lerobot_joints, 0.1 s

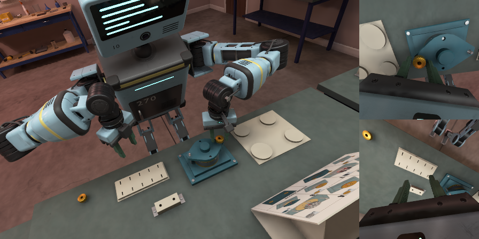R joints 129 46 -76 124 -72 103 -138, 392 -183 193, 0 0 -100, -62 78 0, 50. L joints 127 38 -92 115 97 -90 -125, 443 140 105, 0 0 -100, -38 -92 0, 40. Torso joints 380. Base. Camera 883 -105 676, -72 18 -67, 37 91 -16
{"right_j1.pos": 129.0, "right_j2.pos": 46.1, "right_j3.pos": -76.2, "right_j4.pos": 123.8, "right_j5.pos": -72.0, "right_j6.pos": 103.2, "right_j7.pos": -137.6, "right_grip.pos": 45, "left_j1.pos": 127.1, "left_j2.pos": 38.0, "left_j3.pos": -91.9, "left_j4.pos": 115.5, "left_j5.pos": 97.2, "left_j6.pos": -90.1, "left_j7.pos": -125.1, "left_grip.pos": 36, "t1.pos": 379.7, "forward.pos": 0.0, "left.pos": 0.0, "turn_left.pos": 0.0}

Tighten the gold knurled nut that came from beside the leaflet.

{"right_j1.pos": 129.0, "right_j2.pos": 46.1, "right_j3.pos": -76.2, "right_j4.pos": 123.8, "right_j5.pos": -72.1, "right_j6.pos": 103.2, "right_j7.pos": -137.6, "right_grip.pos": 45, "left_j1.pos": 127.9, "left_j2.pos": 38.0, "left_j3.pos": -93.0, "left_j4.pos": 115.6, "left_j5.pos": 97.6, "left_j6.pos": -89.2, "left_j7.pos": -100.1, "left_grip.pos": 36, "t1.pos": 380.4, "forward.pos": 0.0, "left.pos": 0.0, "turn_left.pos": 0.0}
